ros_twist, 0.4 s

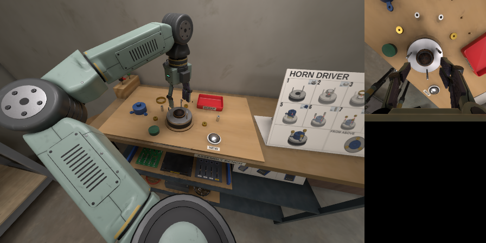R 669 22 135, 0 0 -100, 64 -77 0, 68. Base. Camera 237 1 437, 71 1 -70, 2 -100 0

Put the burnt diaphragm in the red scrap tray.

twist: {linear: {x: -0.002, y: -0.001, z: -0.121}, angular: {x: 0.00, y: 0.00, z: 0.01}}
gripper: {position: 0.068}
cmd_vel: {linear: {x: 0.000, y: 0.000}, angular: {z: 0.000}}
